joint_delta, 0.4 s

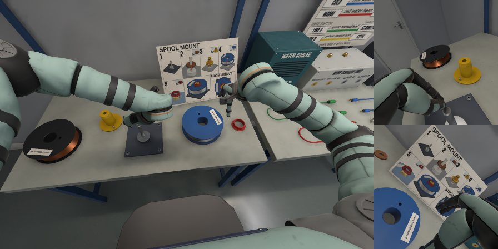R joints 42 55 -30 127 79 -114 96, 462 -208 212, 0 0 -100, 100 0 0, 81, tips 13 -10 103, 18 89 104, 3 90 105. L joints 102 30 -109 101 -142 118 -21, 469 137 148, 42 8 -91, 16 -99 -1, 0, tips 13 -37 104, 14 -46 106, 5 -37 58. Torso joints 277. Base. Camera 115 -12 613, 56 -9 -82, -14 -99 1

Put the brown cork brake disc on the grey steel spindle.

Rt500500500 L514515489505483458457531t500532501i498468501m500500504 B500500500
